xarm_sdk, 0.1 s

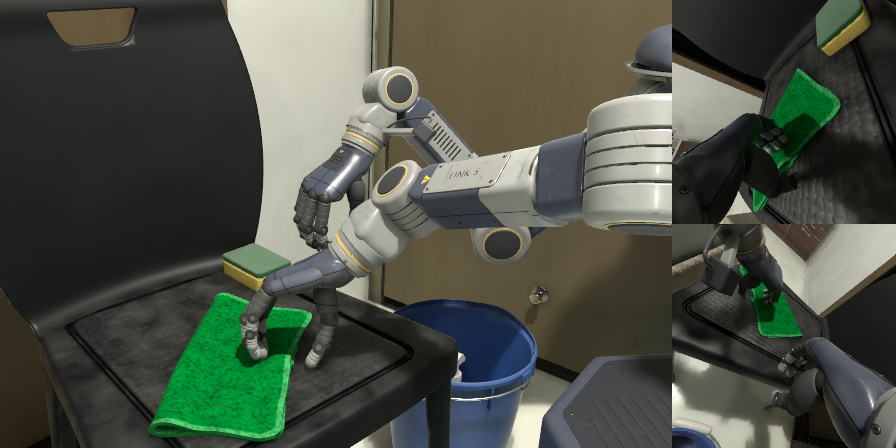R 560 -190 504, 0 0 -100, 82 57 0, 29, tips 14 25 124, 21 69 126, 4 69 125, -13 70 122, -27 71 110. L 635 26 457, 20 28 -94, -94 34 -10, 47, tips 15 -16 123, 21 -80 125, 4 -75 125, -13 -76 121, -28 -78 109. Camera 626 703 904, -7 -92 -38, -100 7 0
right.set_servo_cartesian([560.3, -190.4, 503.7, -180.0, -0.1, 125.0])
right.set_gripper_position(261)
right.move_thumb(14.5, 24.8, 124.4)
right.move_index(21.4, 69.5, 125.6)
right.move_middle(3.9, 69.0, 125.2)
right.move_ring(-12.6, 69.9, 121.6)
right.move_little(-27.5, 71.4, 109.6)
left.set_servo_cartesian([635.2, 25.9, 457.3, -174.2, 19.2, -108.0])
left.set_gripper_position(414)
left.move_thumb(14.9, -15.5, 123.5)
left.move_index(20.8, -79.6, 124.9)
left.move_middle(3.9, -75.0, 125.3)
left.move_ring(-12.8, -76.0, 121.5)
left.move_little(-27.5, -77.7, 109.2)

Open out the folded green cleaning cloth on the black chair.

right.set_servo_cartesian([560.3, -190.1, 503.6, -180.0, -0.1, 125.0])
right.move_thumb(14.7, 25.2, 124.4)
right.move_middle(3.9, 68.4, 125.1)
right.move_ring(-12.6, 69.2, 121.6)
right.move_little(-27.4, 71.5, 109.6)
left.set_servo_cartesian([633.8, 25.8, 453.7, -174.2, 19.1, -107.9])
left.set_gripper_position(449)
left.move_thumb(17.7, -10.3, 123.8)
left.move_index(20.8, -76.0, 125.4)
left.move_ring(-12.8, -76.2, 121.5)
left.move_little(-27.0, -78.1, 109.2)
